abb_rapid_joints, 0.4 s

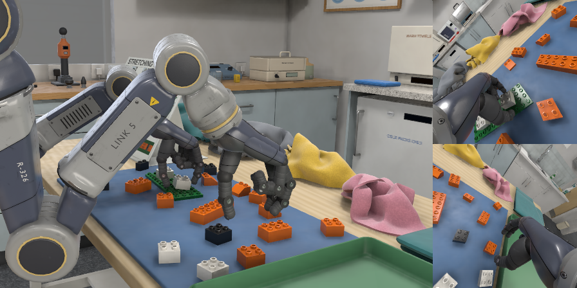R joints -14 20 35 124 -3 -104 -16, 431 -279 98, 0 0 -100, 99 -14 0, 52, tips 15 13 124, 24 80 125, 6 80 125, -10 40 66, -21 40 60. L joints -5 19 -17 105 -2 -86 13, 491 71 37, 1 -1 -100, -99 16 -1, 29, tips 15 -17 124, 15 -77 125, 6 -44 74, -10 -40 66, -21 -39 60. Torso joints 534. Base. Camera 44 -829 338, 50 84 -22, 86 -51 2
T_ROB_R: MoveAbsJ [-14.5,20.0,34.7,123.6,-2.6,-103.6,-15.9], vmax, fine, tool0;
T_ROB_R: g_MoveTo 52.0;
T_ROB_R: Set_thumb [15.3,13.2,124.4];
T_ROB_R: Set_index [23.7,80.3,125.3];
T_ROB_R: Set_middle [6.5,80.1,125.1];
T_ROB_R: Set_ring [-10.0,40.2,66.2];
T_ROB_R: Set_little [-20.8,39.5,59.7];
T_ROB_L: MoveAbsJ [-4.5,18.8,-17.3,105.1,-2.2,-86.0,13.0], vmax, fine, tool0;
T_ROB_L: g_MoveTo 28.7;
T_ROB_L: Set_thumb [14.8,-16.5,124.4];
T_ROB_L: Set_index [15.3,-76.7,125.1];
T_ROB_L: Set_middle [6.1,-43.8,74.3];
T_ROB_L: Set_ring [-10.3,-40.0,66.1];
T_ROB_L: Set_little [-21.2,-38.9,59.5];
Set_torso [533.6];
Set_base [0.0,0.0,0.0];

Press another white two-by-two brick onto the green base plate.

T_ROB_R: g_MoveTo 52.3;
T_ROB_R: Set_thumb [15.4,13.4,124.5];
T_ROB_R: Set_index [23.7,79.8,125.5];
T_ROB_R: Set_middle [6.4,79.3,125.2];
T_ROB_R: Set_ring [-10.1,40.3,66.4];
T_ROB_R: Set_little [-20.5,39.5,59.7];
T_ROB_L: MoveAbsJ [-3.2,19.0,-17.0,104.9,1.0,-85.7,7.4], vmax, fine, tool0;
T_ROB_L: Set_thumb [14.9,-16.6,124.3];
T_ROB_L: Set_index [15.3,-76.9,125.1];
T_ROB_L: Set_middle [5.9,-43.9,73.6];
T_ROB_L: Set_ring [-9.9,-40.9,65.7];
T_ROB_L: Set_little [-21.1,-39.5,59.3];
Set_base [-0.2,0.1,0.0];
